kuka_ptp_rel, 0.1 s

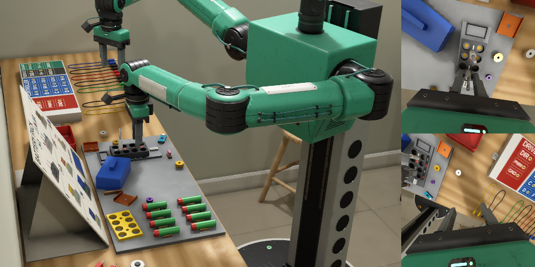R joints -5 108 15 116 109 -90 10, 437 -468 1061, 0 0 -100, 34 -94 0, 60. L joints 91 -13 -93 75 -88 87 -109, 489 -234 918, 0 0 -100, -31 -95 0, 24. Torso joints 582. Camera 1294 1138 1767, -54 -71 -46, -81 59 3

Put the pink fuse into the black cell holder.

L: PTP_REL {A1 0.11, A2 -0.02, A3 0.10, A4 -0.05, A5 0.09, A6 0.10, A7 -0.03}
